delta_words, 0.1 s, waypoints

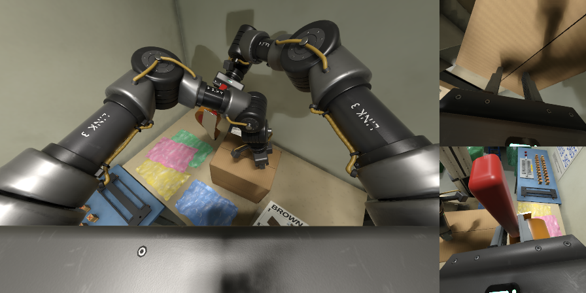R -12 386 435, -48 60 -64, -87 -25 42, 22. L 173 541 290, 31 95 1, -3 0 100, 40. Base. Head 0 56. Camera 784, 0 83 56, 100 0 0

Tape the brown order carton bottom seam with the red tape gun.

R left 20 down 29 near 48 tipnear 6 ccw 1 tipright 3 close 21 L down 3 tipaway 0 open 1 B500500500 E501500
